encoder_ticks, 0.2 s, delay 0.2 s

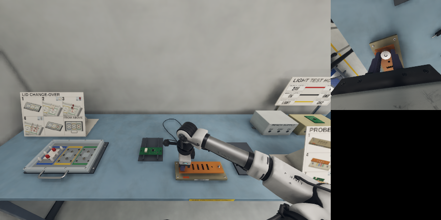R joints 79 92 -90 134 -89 88 148, 579 -75 60, 0 0 -100, 100 -7 0, 28. Torso joints 680. Base. Camera 258 2 610, 82 2 -57, 2 -100 0
2951,3096,1018,3568,1041,3052,3732,28,680,0,0,2048

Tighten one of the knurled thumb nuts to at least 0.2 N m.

2950,3096,1016,3569,1040,3051,3610,35,680,0,0,2048
